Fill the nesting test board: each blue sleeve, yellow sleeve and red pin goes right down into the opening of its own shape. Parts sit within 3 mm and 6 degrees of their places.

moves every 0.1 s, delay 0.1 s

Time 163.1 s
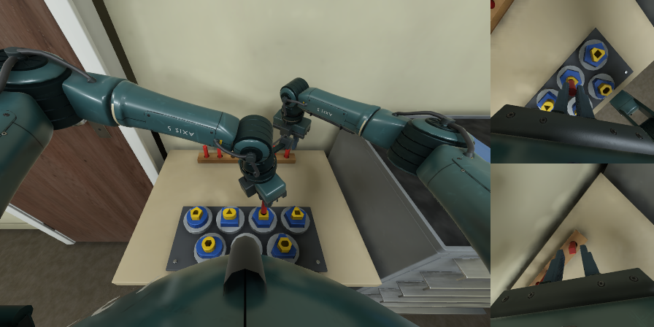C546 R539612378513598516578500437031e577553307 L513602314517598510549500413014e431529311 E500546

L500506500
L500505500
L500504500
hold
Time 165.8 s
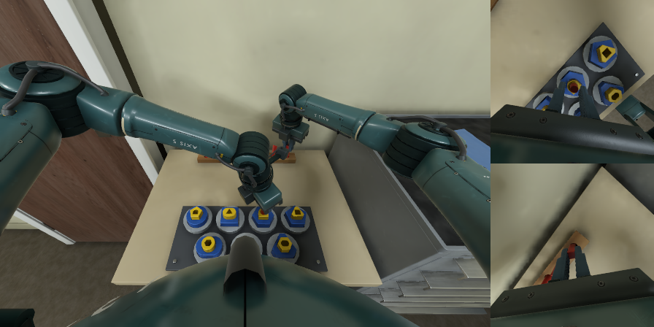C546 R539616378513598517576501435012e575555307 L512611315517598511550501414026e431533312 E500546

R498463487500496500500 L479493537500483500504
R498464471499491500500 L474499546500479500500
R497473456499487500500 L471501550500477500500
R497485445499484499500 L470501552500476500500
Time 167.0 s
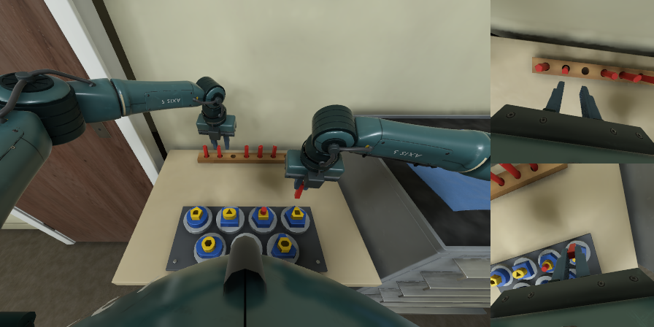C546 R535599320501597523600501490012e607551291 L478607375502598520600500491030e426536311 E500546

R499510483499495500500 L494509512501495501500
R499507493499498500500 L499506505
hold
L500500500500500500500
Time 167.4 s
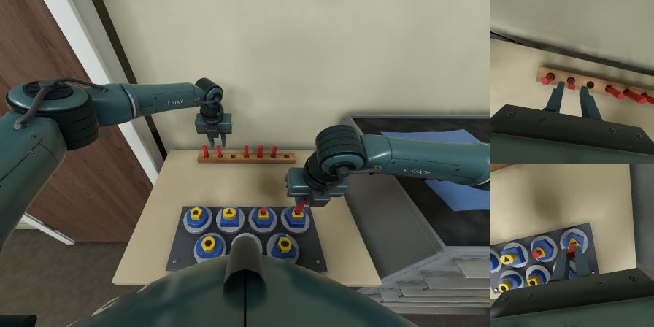C546 R534602313500598522600501497012e609553288 L475610380500598521600501498030e429539312 E500546

hold
hold
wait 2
R500501500
R501502500
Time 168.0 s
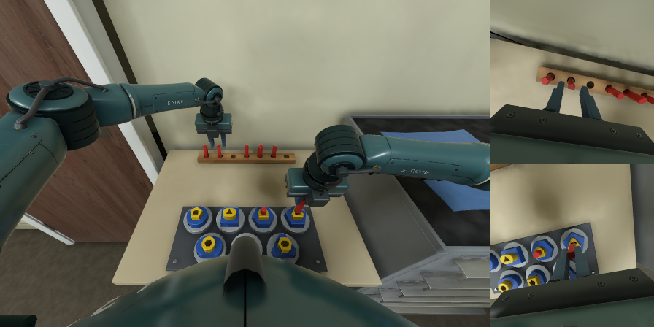C546 R534602313500598522600501498012e609553289 L475610380500598520600501498030e429540312 E500546

R501504500
R501505500
R500505500
R500506500
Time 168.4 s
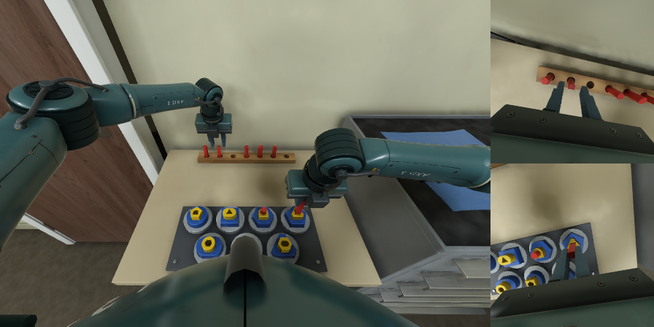C546 R534604313500598522600501498012e609553288 L475610380500598521600501498030e429540312 E500546

R500505500
R500503500
hold
hold
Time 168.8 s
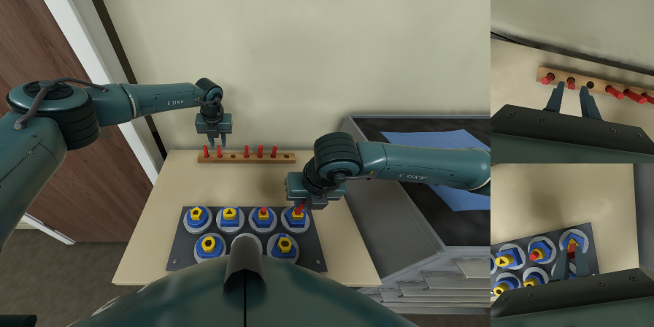C546 R534606313500598522600501498012e609554288 L475610380500598521600501498030e429539312 E500546

R500509500 L500508500501499500500
R500518500 L500515501
R500520501 L500515500500499499500
R500517501 L500510500500500499470
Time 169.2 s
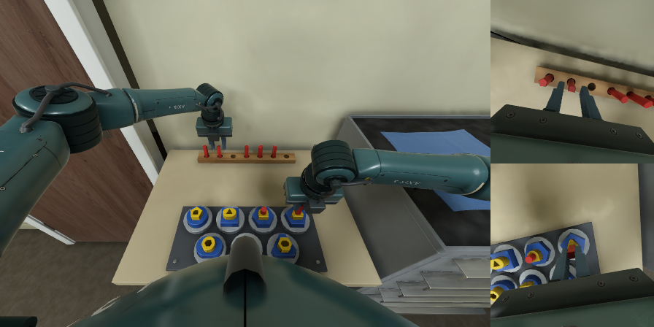C546 R534611313500598522600501498012e609556288 L475614380500598521600501499030e430541312 E500546

R500513500 L500505500500500500500
R500510500
R500506500
R500503500500500500514
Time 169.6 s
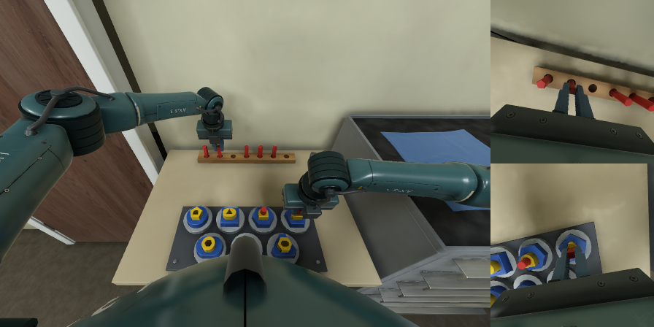C546 R534616313500598522600501498012e609559287 L475616380500598521600500500012e430543312 E500546

R500502500500500500512
hold
hold
L500499500
L500494500
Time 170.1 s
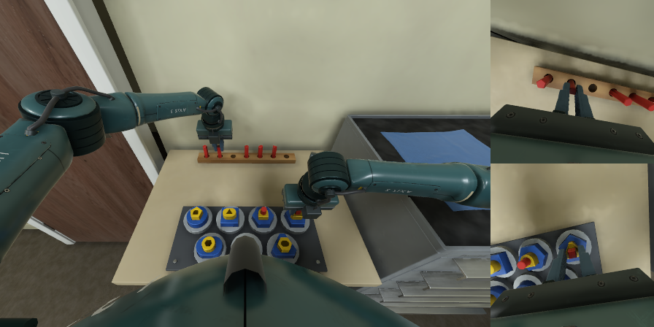C546 R534616313500598522600501498023e609559287 L475616380500598521600500499012e430543312 E500546

R500501500 L500487499
R500496500 L499474495
R500489501500501500500e500491503 L498463487
R499481507500503500500 L495463471
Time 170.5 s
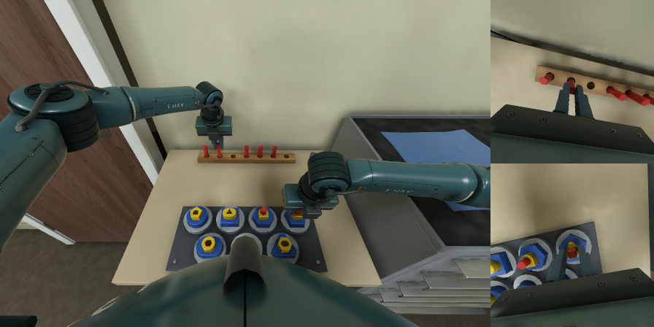C546 R534615313500598522600501498024e609559287 L475610379500598521600500499012e428539311 E500546

R498478515500506500500 L493472456
R495485531500512500500 L491486445
R494495546500518500506 L491496440
R492499557500522500500 L491501437e467488482
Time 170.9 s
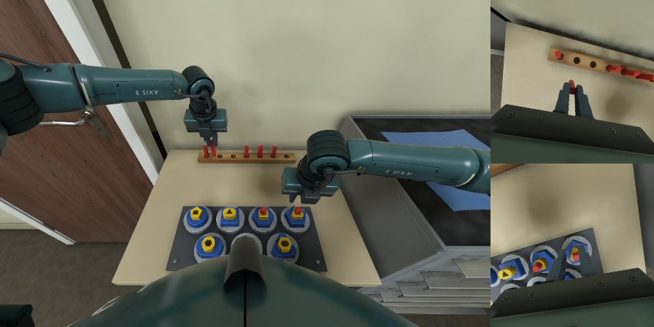C546 R533608320502598522599501488024e606555291 L473598362500597522600500499012e414529307 E500546

R492500560500524500500 L490501437e470491482
R492500561501525500500 L490501437e475492483
R492500562501525500500 L491502439
R491499562501524500500 L492504444
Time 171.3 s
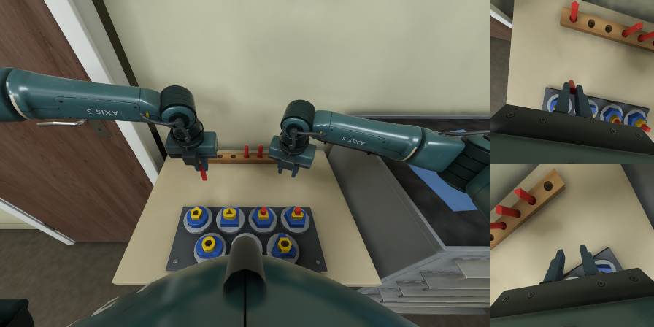C546 R530608345509598518589500455030e593555300 L468598336500598522600500499012e400525299 E500546

R491500560501524500500 L493506453
R493502554502521500500 L495508469
R494503547502518500500 L497509483
R496506533502513500500 L499507492
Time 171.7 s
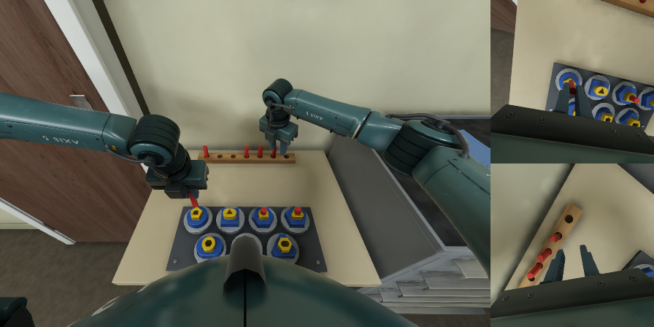C546 R527609369515598514569500427030e573554308 L465600316500598522600500500012e394525295 E500546

R497509518501507500500
R500507508501503500500
R500503503
hold
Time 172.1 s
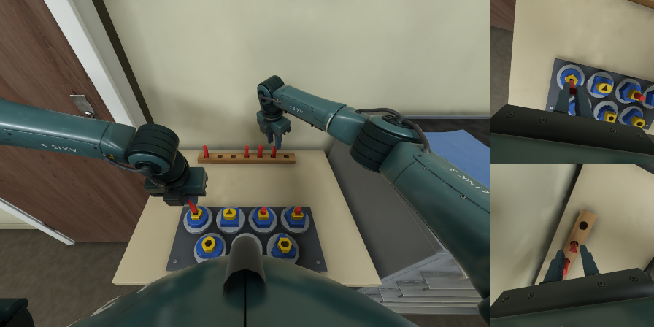C546 R526612379516598512559500419030e560553310 L465602314500598521600500500012e394526295 E500546

hold
L500501500
L501502500
L501504500
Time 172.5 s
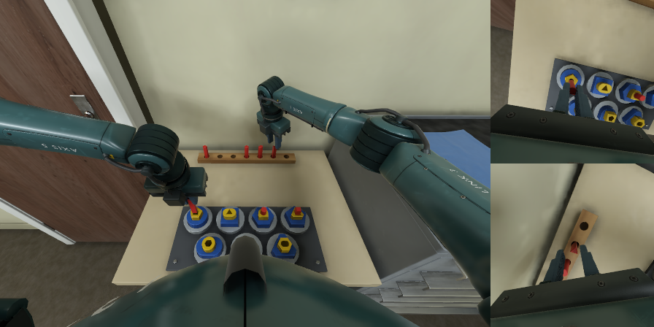C546 R526612379516598513558501419030e560553310 L465602314500598521600500500012e394526295 E500546

L500505501
L500506500
L500506500
L500505500
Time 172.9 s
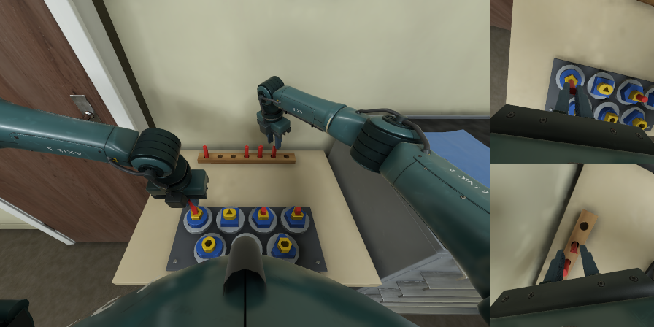C546 R526612379516598513558501419030e560553310 L465604314500598521600500500012e394527295 E500546

hold
L500501500
hold
hold
L500509500e502501502
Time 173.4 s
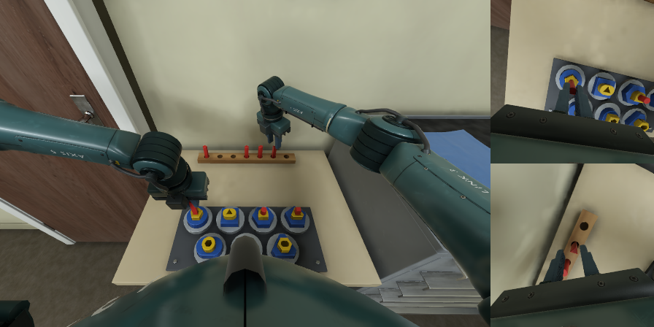C546 R526612379516598513558501419030e560553310 L465606314500598521600500500012e394528296 E500546

L500517500
L500520500
R500501500 L500517500
R500507500500501500500 L500514500
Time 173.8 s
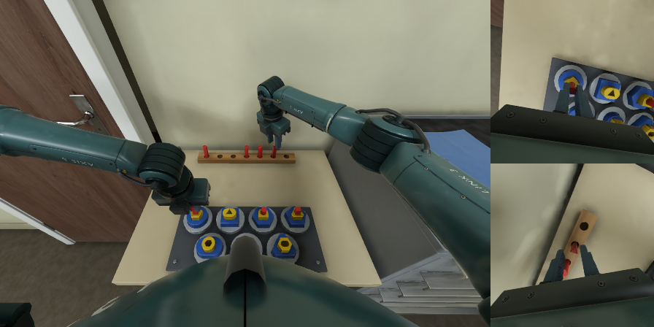C546 R526612379516598513558501419030e560553310 L465611314500598521600500500012e396530297 E500546

R501514499 L500511500
R500515499500501500500 L500506500
R500510500501501500470 L500502500500500500514
L500500500500500500512
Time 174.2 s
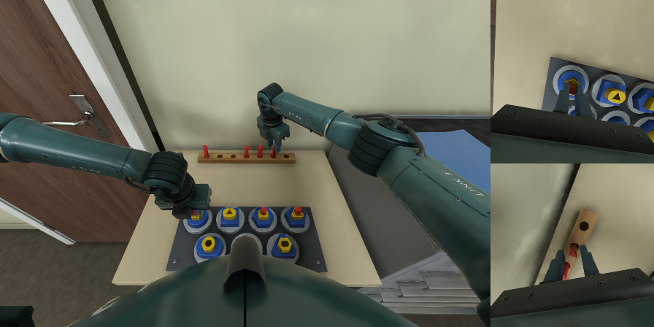C546 R526617379517598513557501418030e560556309 L465616314500598521600500500012e396533298 E500546

R500501500500500500500
hold
hold
hold
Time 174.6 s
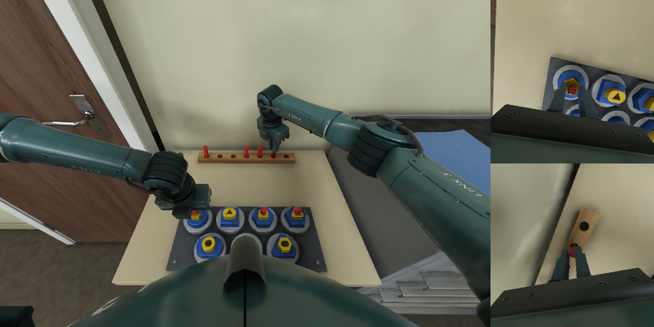C546 R526617379517598513557501418013e559556309 L465616314500598521600500500024e396533298 E500546

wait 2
L500499500
L500493500
L500487501
R500495500 L500481505500499500500
R499488499500499500500 L499479512500497500500
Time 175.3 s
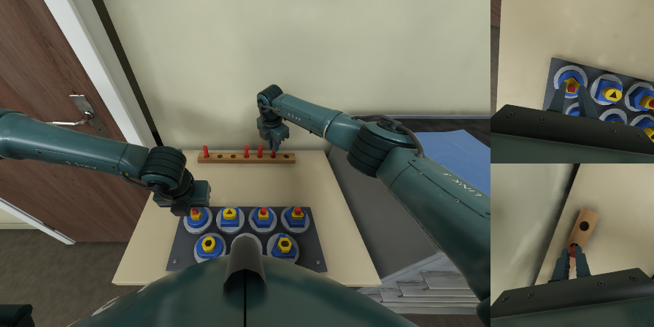C546 R526617379517598513557501418013e559556309 L465612315500598521600500500024e396532297 E500546

R497475495500497500500 L498486528500495500500e505489501
R494465488500493500500 L498495544500492500507
R487465476499485500500 L498500555500490500500
R479472463499477500500 L497500560500489500500
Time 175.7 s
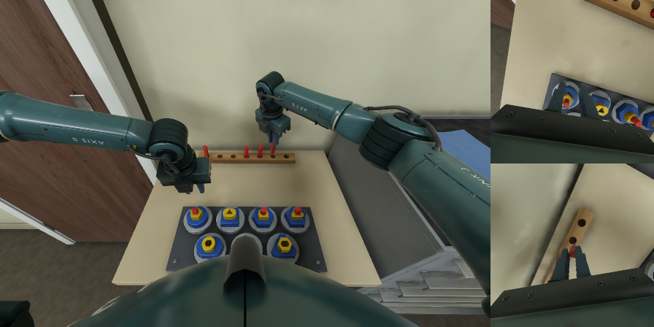C546 R524606375516598515564502423013e564552310 L465607329498598521600500509030e397528298 E500546

R473484453499471499500 L497500563500489500500
R471494449499468499500 L497500563500489500500
R469500447499466500500 L497500563501489500500e530507517
R469501446499466500500 L497501563501489500500e533508516
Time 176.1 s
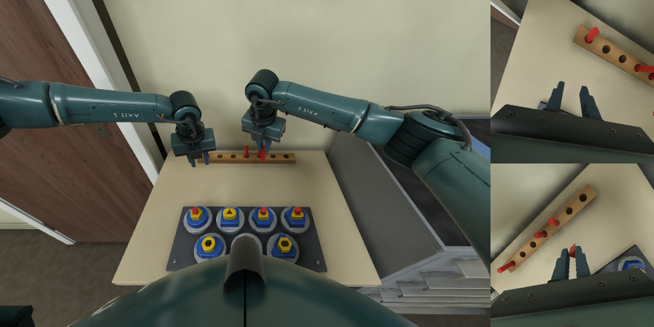C546 R512599356509598520590501456013e573550308 L463607356495598519597500525031e406531303 E500546

R469502446499466500500 L497503557501490500500e536511516
R468502447498466500500 L498506547501491500500
R468501447499466500500 L499507531501494500500
R469501448499466499500 L499509516501497500500
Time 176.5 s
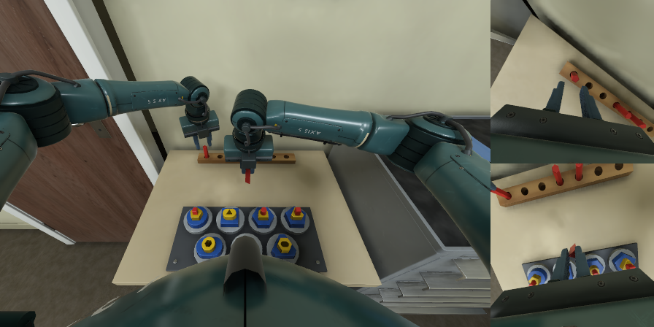C546 R498599333498598522600501505013e575552308 L463609378492598519592500539031e421536310 E500546

R473503454499470499500 L499507506
R477506462499475500500
R485508475500484501500
R492509486500492501500
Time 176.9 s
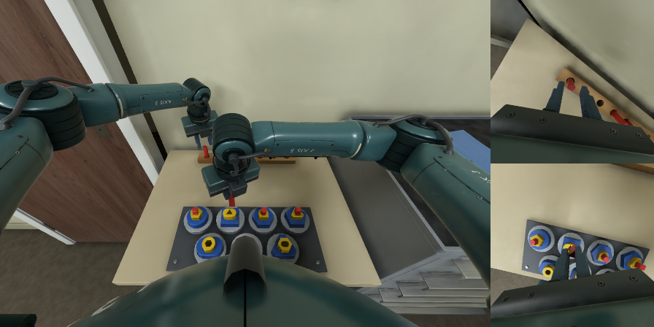C546 R488601315490598519589501545013e570553309 L462611380492598519592500540031e425539311 E500546

R497506495499497500500
hold
R500500501500500500500
hold
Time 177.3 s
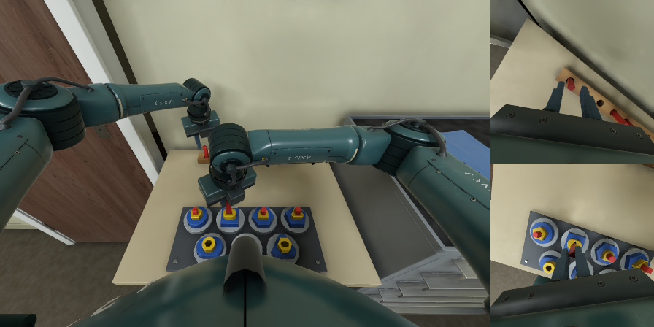C546 R486603313489598518587501549013e568555309 L462611380492598519592500540031e424539311 E500546

R500500500
R500501500500499500500
R500503501
R500505501
R500506500
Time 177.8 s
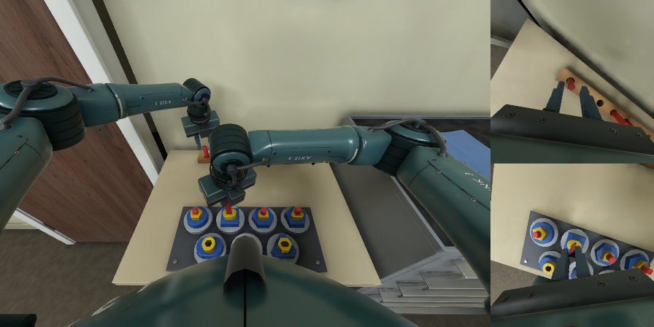C546 R486603313489598518587501549013e568555309 L462611380492598519592500540031e424539311 E500546

R500506500
R501505500
R501504500
R500502500
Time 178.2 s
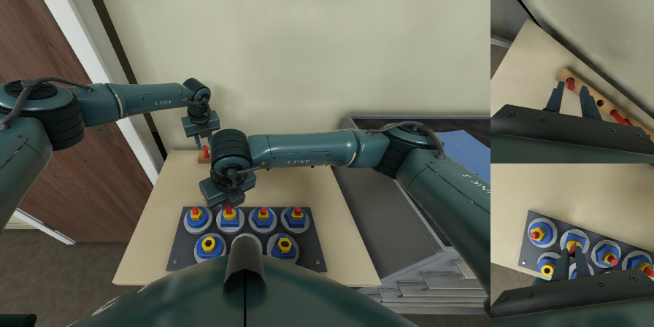C546 R486606313489598518587501549013e569556308 L462611380492598519592500540031e424539311 E500546

hold
hold
R500501500
R500509500
R500517500
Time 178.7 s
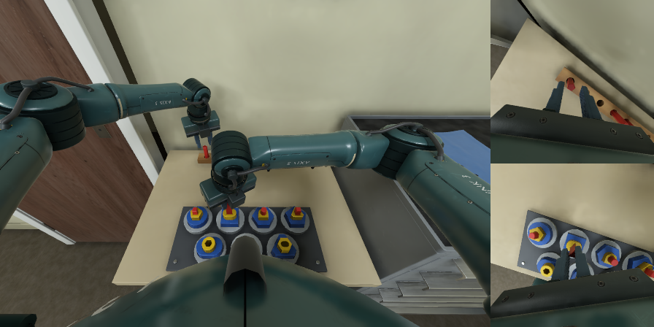C546 R486606313489598518587501549013e569557308 L462611380492598519592500540031e424539311 E500546

R500520500
R500518500 L500501500
R500514500 L500507501
R500511500 L500514501500501501500
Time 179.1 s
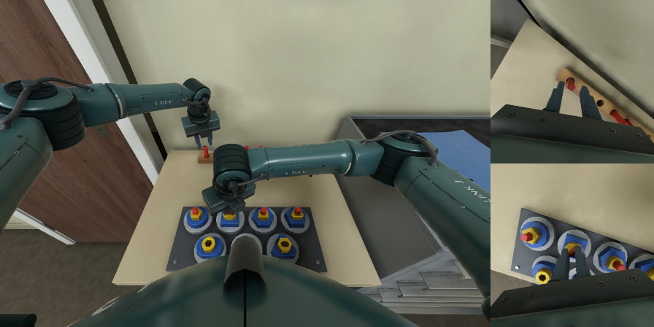C546 R486614313489598518587501549013e569560307 L462611380492598519592500540031e424539311 E500546

R500506500 L501514500
R500503500500500500514 L501509500500501500469
R500503500500500500512 L500505500
hold
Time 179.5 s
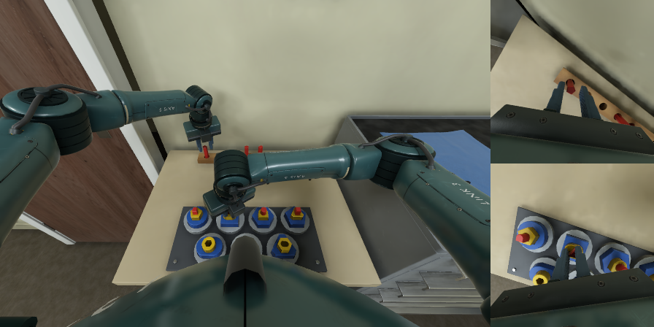C546 R486616313488598519587501549013e569562307 L463616381491598519592501539024e426542311 E500546

hold
hold
L500500501
R501502501
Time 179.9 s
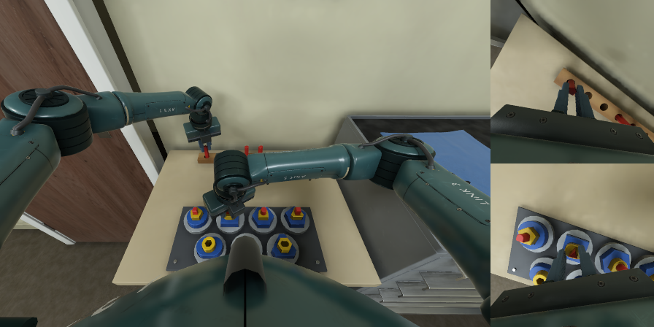C546 R486616313488598519587501549024e569562307 L463616381491598519592500539014e426542311 E500546

R501498501
R501491500 L500499500
R505477500 L500494500
R512466501499500499500 L500487498
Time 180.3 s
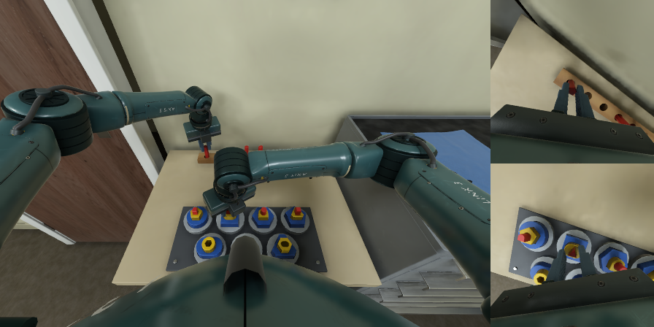C546 R487613313489598518587501549025e569561307 L462616381491598519592500539014e426542311 E500546

R526467503498500499500 L503474492
R540476505497500498500 L507463484
R552487506496500498500 L514463470499501500500
R557495507496500498500 L520472456
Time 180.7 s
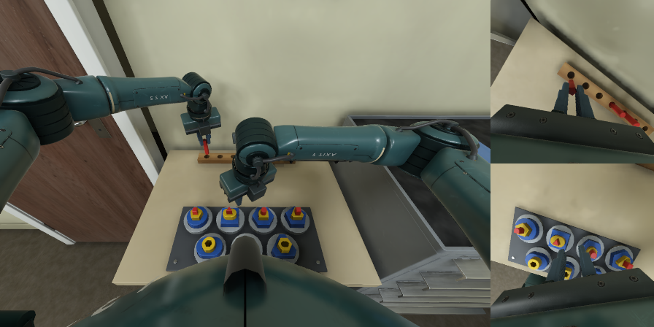C546 R500601315490598516587501549025e579554306 L465604376492598520592500539014e422536310 E500546

R558500506496500497500 L523485447499502500500
R559501507495500497500e549493473 L525495443
R558501507495500497500e545491471 L525500443499502500500
R559500507496500497500 L526501442e501489498
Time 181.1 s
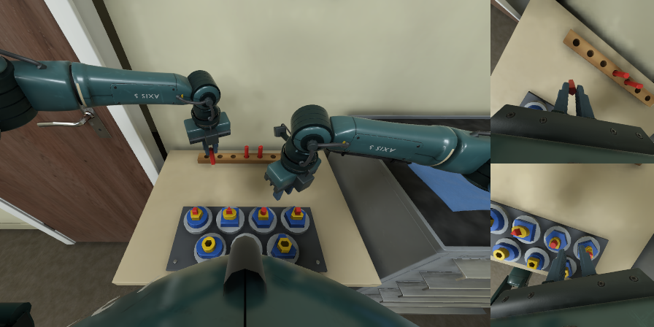C546 R525601318494599509587501549025e600552296 L474598353492598520593500536014e415527307 E500546

R560499507496500497500 L526500441499502500500e507489500
R558500507496500497500 L526501441
R550503506496500498500 L526501442499502500500
R541506505497500498500 L526501442
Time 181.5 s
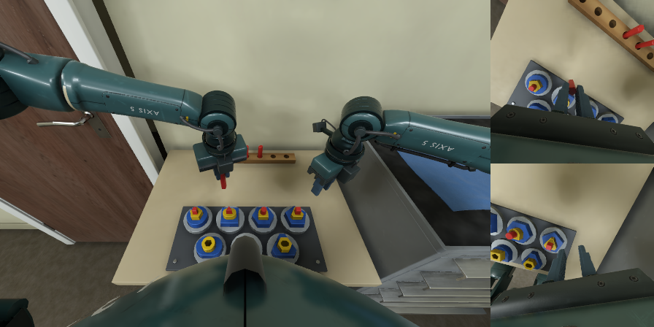C546 R550601321498600504587500550025e616548282 L485598329493598520594500534014e417523307 E500546

R528507504498500498500 L526501442500502500500
R514508502 L525501444e533494506
R505506501 L522503449499502500500e535496505
L519505457
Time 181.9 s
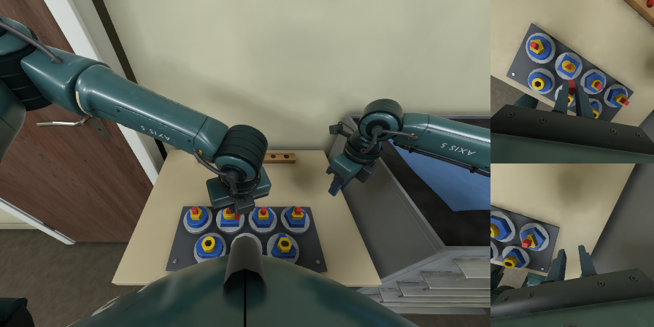C546 R561604322499600501587500550025e621548275 L496598304493598521595500532014e428521309 E500546

L513508471
L507509485
L502506495
L500503499
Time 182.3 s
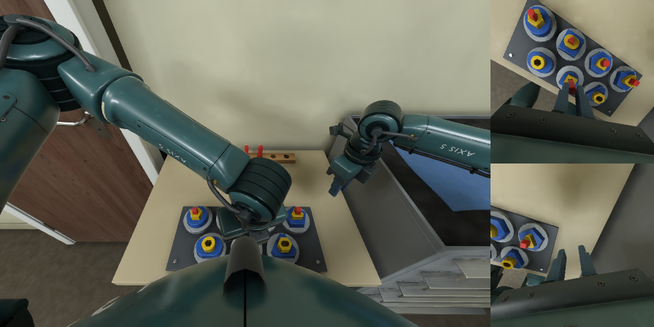C546 R561604322500600501587500550025e621548275 L500601294493598520595500531014e439522310 E500546

L500501500
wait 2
L500501500
L500503499
L500505499
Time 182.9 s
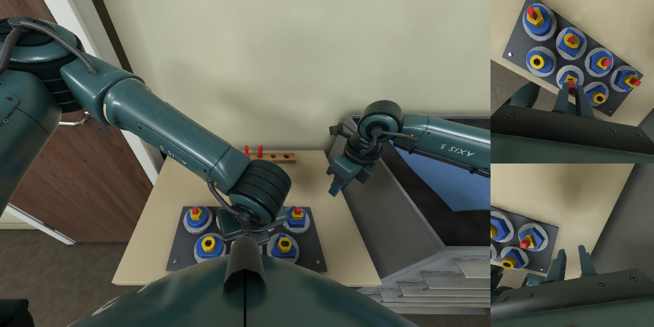C546 R561604322500600501587500550025e621548275 L500602294493598520595500531014e439522311 E500546

L500505499
L500505500
L501506500
L501505500
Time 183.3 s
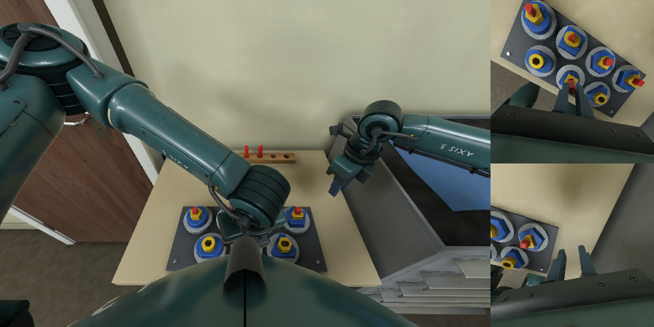C546 R561604322500600501587500550025e621548275 L500604293493598520595500531014e440523311 E500546

hold
hold
L499500500
hold
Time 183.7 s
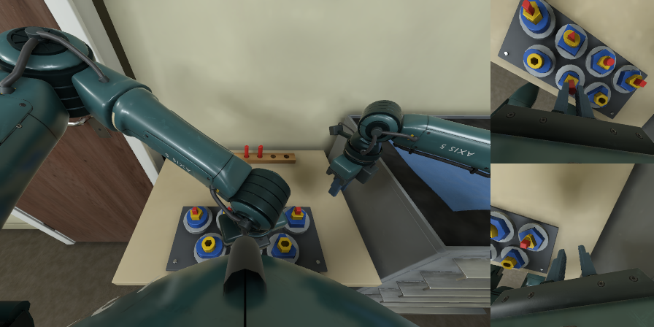C546 R561604322500600501587500550025e621548275 L501605293493598520595500531014e441524311 E500546

R499500501500499500506 L500504500
R497499503499497500500 L500513500
R491498511499490499500 L500519500
R481499523498480498500 L500519500
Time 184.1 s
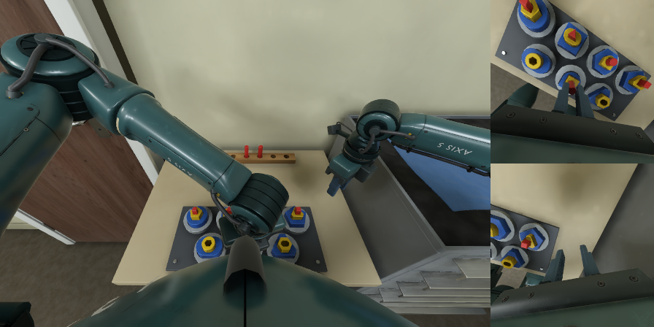C546 R560604323500600500585500553031e621548276 L500609293493598520595500531014e441526311 E500546

R472500533498471498500 L500516500
R466500541497464497500 L500513500
R463499545498460496500 L500509500
R461499547498458495500e446493539 L500504500
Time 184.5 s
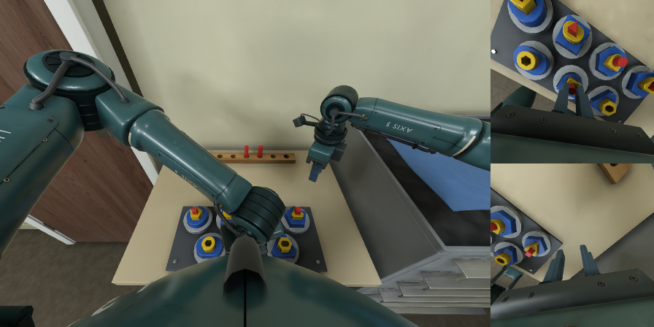C546 R549604335503600497559500581031e608549290 L500615293493598520595500531014e442530312 E500546

R461500547499458495500 L500501500500500500515
R461500548500458495500 L500501500500500500512
R461501548501458495500
R461501548502459495500
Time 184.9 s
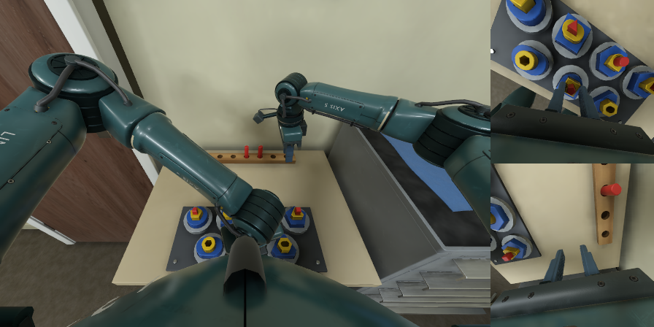C546 R531604358513599500493501600031e584547306 L500616293493598520595500531026e443531312 E500546

R463506545503461496500 L500498500
R468514540503465497500 L500494500
R476518531503473497500 L498485501
R485515519503484498500 L494473503
